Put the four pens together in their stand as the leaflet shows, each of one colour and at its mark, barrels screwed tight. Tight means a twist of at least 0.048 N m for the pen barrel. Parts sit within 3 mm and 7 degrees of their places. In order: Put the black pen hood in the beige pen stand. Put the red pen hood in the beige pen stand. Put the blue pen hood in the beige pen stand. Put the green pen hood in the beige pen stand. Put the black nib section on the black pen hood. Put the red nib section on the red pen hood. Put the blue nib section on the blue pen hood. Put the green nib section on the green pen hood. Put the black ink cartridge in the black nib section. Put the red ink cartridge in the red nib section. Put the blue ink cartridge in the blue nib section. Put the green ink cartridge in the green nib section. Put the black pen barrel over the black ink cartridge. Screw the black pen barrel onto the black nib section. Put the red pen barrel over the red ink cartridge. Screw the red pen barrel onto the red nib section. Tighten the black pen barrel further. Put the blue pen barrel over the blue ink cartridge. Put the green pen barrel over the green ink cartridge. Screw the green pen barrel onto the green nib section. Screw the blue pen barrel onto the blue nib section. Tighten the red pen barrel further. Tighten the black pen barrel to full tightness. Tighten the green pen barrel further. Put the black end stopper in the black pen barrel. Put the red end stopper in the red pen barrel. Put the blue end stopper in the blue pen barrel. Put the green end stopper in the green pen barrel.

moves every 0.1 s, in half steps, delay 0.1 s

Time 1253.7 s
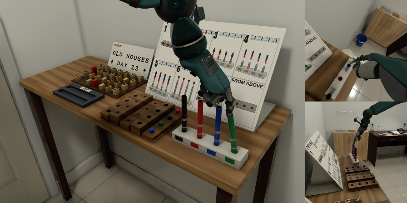C529 R526572381487588545569541441000t533578595i533609621m505540564e427485371

hold
R495522512i493498501
R495522512
R495522513501504511500i492499501
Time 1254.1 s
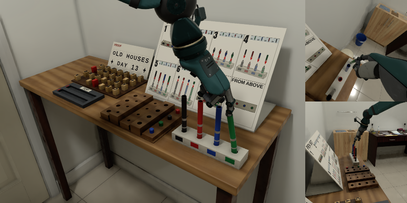C529 R526572381487588545569541440000t533578595i532608621m505540564e427486371

R498520519508522512500i492499501
R504520527514542511500i491499501
R508518530517552512500i491499501
R510518531519554511500i491499501
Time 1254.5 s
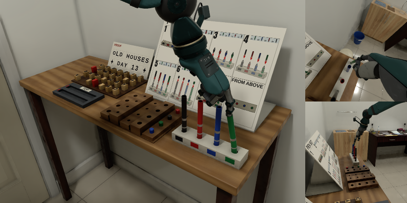C529 R527571382493586551560544433000t533578595i531609622m505540564e427486372

R512516530519556511500i491499500
R512516530519556511500i490500500
R513514527519556511500
R514514524518556509500i490502499
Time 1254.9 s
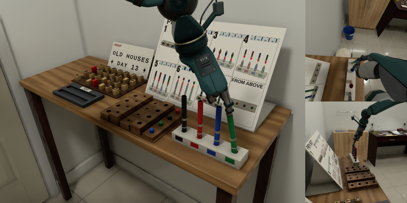C529 R532570385513579560533554422000t533578595i530607622m505540564e428487373

R514514524518556509500i490503499
R513512523518558509500
R514514520518558509500i491506498
R515514517517558507500
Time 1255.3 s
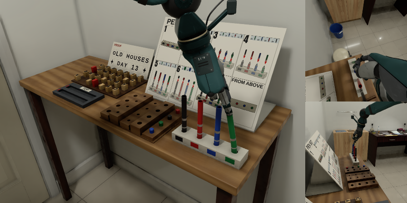C529 R536568386534572560503563423000t533578595i529605623m505540564e429488374

R514514515517558507500
R514514515517558507500
R514514511516558506500i491512496
R515514508518558505500i492513495
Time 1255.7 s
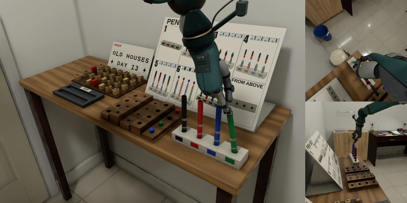C529 R541567385554567551474571435000t533578595i528602624m505540564e431491375

R514514506516558506500i492515494
R515514504516558506500i493517493
R513514500517558503500
R513514498514554502500i495517493
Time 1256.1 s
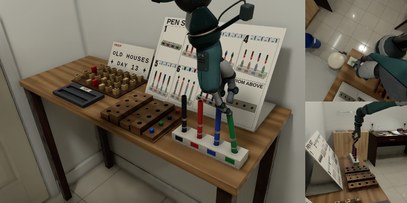C529 R545566383570563534452577457000t533578595i524602624m505540564e434495375

R506516504510534502500i498516494
R504516507i500517494
Ri501518493
Ri501519493
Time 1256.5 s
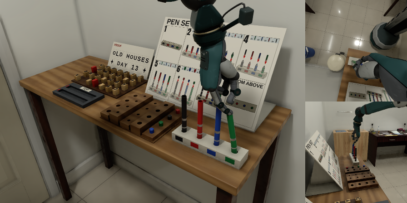C529 R547566380576562521443578475000t533578595i523603624m505540564e435497375

Ri502519492
Ri502519491
R500518509i501521489
R504514507502502499500i501522488
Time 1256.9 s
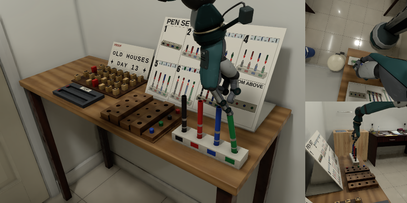C529 R547565381576561520443579475000t533578595i525605625m505540564e435497375

R510510506501502497500i502522488
R513508505501502497500i503522487
R513508505501502497500i503520487
R515508504500502496500i503517488
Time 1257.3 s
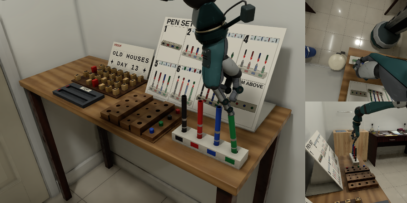C529 R549564381577560520444580476000t533578595i527612622m505540564e436499376

R515508504502502495500i504516488
R515510504501500493500i504515488
R518512505501500493500i504509493
hold
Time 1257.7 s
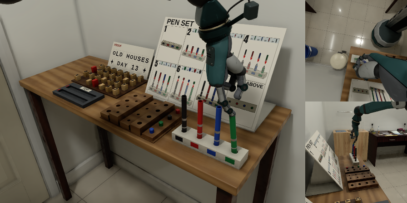C529 R551563381579558520446581477000t533578595i528619615m505540564e437500376

Ri504505497
Ri503505498
Ri502504499
Ri501504499
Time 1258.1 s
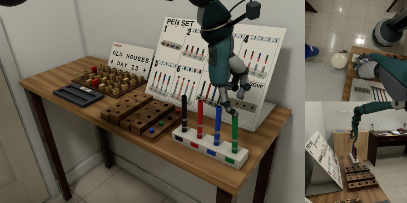C529 R552563381579557520447581477000t533578595i530618615m505540564e437501376

R504512505i501504499
R504510505i500503499
R504508505i499503500
R504506505i499501501
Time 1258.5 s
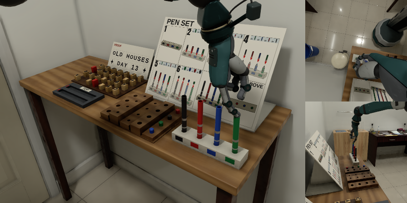C529 R552563381580557520447582477000t533578595i531616617m505540564e437501375

R504504505i498501500
R503502505
R501496506
R500490504i499501500
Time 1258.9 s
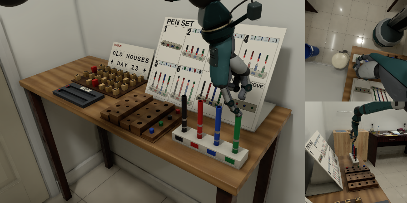C529 R553563381580557520447582477000t533578595i529615619m505540564e437500375

R499486503
Ri500497502
Ri500495502
Ri500495502
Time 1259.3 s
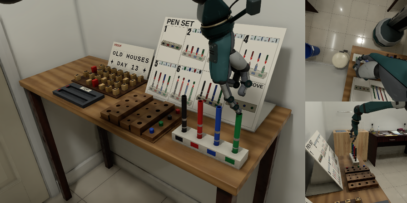C529 R553561381580556520448582477000t533578595i529615619m505540564e436499376

hold
Ri500498501
hold
hold
